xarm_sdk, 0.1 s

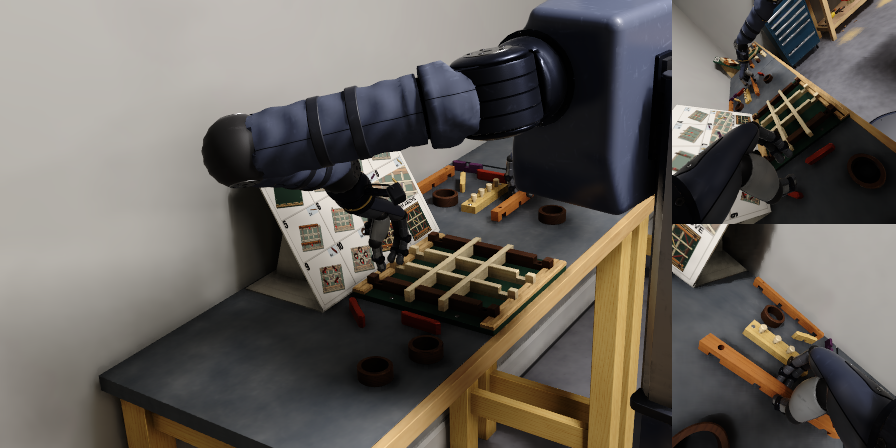R 555 -565 31, 0 0 -100, 99 14 0, 13, tips 15 33 124, 24 61 125, 6 61 125, -9 40 58, -21 40 53. L 400 69 143, 0 0 -100, -9 100 0, 23, tips 15 -28 124, 24 -66 126, 6 -66 126, -10 -40 66, -21 -39 59. Base. Camera -624 1194 866, 66 -64 -39, -72 -70 -6
right.set_servo_cartesian([555.1, -564.5, 30.8, -180.0, 0.0, 98.1])
right.set_gripper_position(113)
right.move_thumb(15.1, 33.1, 123.8)
right.move_index(23.5, 61.0, 125.1)
right.move_middle(5.9, 60.6, 124.7)
right.move_ring(-9.4, 40.1, 58.2)
right.move_little(-21.1, 40.1, 52.8)
left.set_servo_cartesian([400.5, 69.5, 142.6, -180.0, 0.1, -174.9])
left.set_gripper_position(208)
left.move_thumb(14.6, -27.5, 123.9)
left.move_index(24.1, -66.1, 125.6)
left.move_middle(6.1, -65.9, 125.6)
left.move_ring(-9.8, -40.3, 65.9)
left.move_little(-21.4, -39.4, 59.0)
base.move(0.0, 0.0, 0.0)

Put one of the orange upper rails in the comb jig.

right.set_servo_cartesian([554.4, -564.1, 53.6, -179.9, 0.0, 98.1])
right.set_gripper_position(2)
right.move_thumb(16.1, 49.1, 118.8)
right.move_index(22.5, 53.0, 122.1)
right.move_middle(5.9, 52.6, 121.7)
right.move_ring(-9.4, 41.0, 56.7)
right.move_little(-21.0, 41.1, 51.3)
left.set_servo_cartesian([400.2, 69.6, 142.8, -179.9, 0.1, -174.9])
left.set_gripper_position(210)
left.move_thumb(14.7, -27.4, 123.9)
left.move_index(24.1, -66.4, 125.6)
left.move_middle(6.0, -66.6, 125.6)
left.move_ring(-9.9, -41.1, 66.1)
left.move_little(-21.3, -39.4, 58.4)
